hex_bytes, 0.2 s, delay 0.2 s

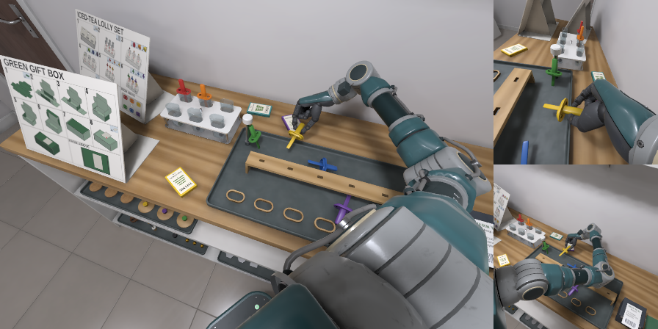R 174 519 518, -25 91 -34, -80 0 60, 5, tips 15 32 124, 16 60 126, 6 45 64, -10 41 57, -21 41 52. Base. Head -34 54. Camera 1479, 0 82 58, 100 0 0

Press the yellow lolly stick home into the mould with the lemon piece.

800800800800800800FFF800800800800800800800800800800800800800800800800800800800800
